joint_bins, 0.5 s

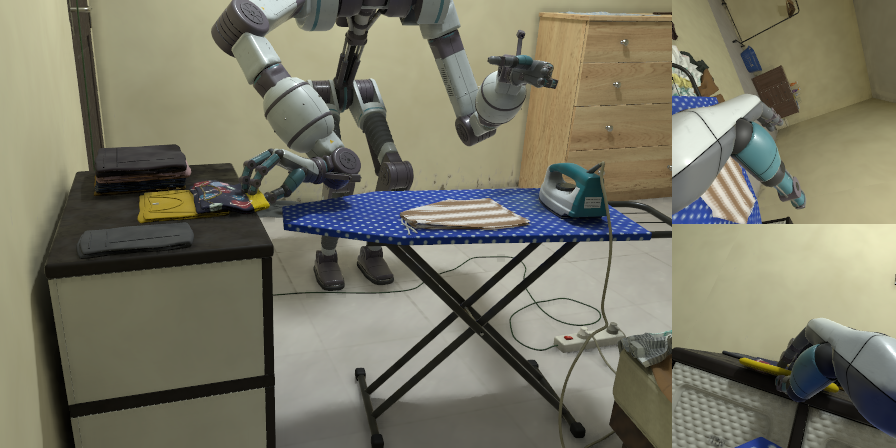R joints -62 142 50 81 15 -112 152, 838 -506 649, 42 -74 -52, 0 -57 82, 12, tips 23 46 151, 30 75 155, 6 81 154. L joints 43 22 -2 126 36 -37 97, 754 170 904, 52 -84 14, -85 -50 16, 119, tips 21 13 152, 30 -130 154, 6 -130 154. Torso joints 260. Camera 2141 -718 1082, -89 27 -36, 28 96 2

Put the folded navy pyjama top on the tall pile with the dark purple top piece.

141 118 127 142 127 129 122 0 128 128 128 128 127 127 128 128 128 128 128 128 129 128 128 128 255 128 128 128 128 128 128 128 128 128 128
